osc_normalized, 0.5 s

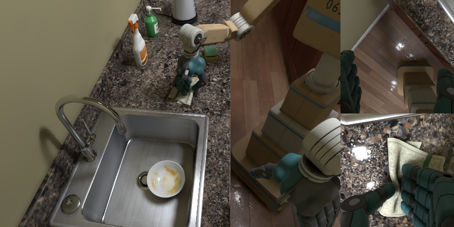R 491 -351 910, 0 -1 -100, 60 -80 0, 11, tips 0 -17 178, 43 19 183, 14 19 183, -14 19 183, -43 19 183. L 652 242 1037, 0 0 -100, 0 -100 0, 156, tips 0 97 180, 43 -93 183, 14 -93 183, -14 -93 183, -43 -93 183. Camera 974 258 1650, -32 -56 -77, -81 58 -8

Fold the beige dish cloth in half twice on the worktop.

[-0.016, 0.021, 0.054, 0.000, 0.000, 0.000, 0.55, 0.000, -0.064, 0.007, 0.000, 0.070, 0.002, 0.000, 0.070, 0.002, 0.000, 0.070, 0.002, 0.000, 0.070, 0.002, 0.000, 0.000, 0.000, 0.000, 0.000, 0.000, -1.00, 0.000, 0.000, 0.000, 0.000, 0.000, 0.000, 0.000, 0.000, 0.000, 0.000, 0.000, 0.000, 0.000, 0.000, 0.000]
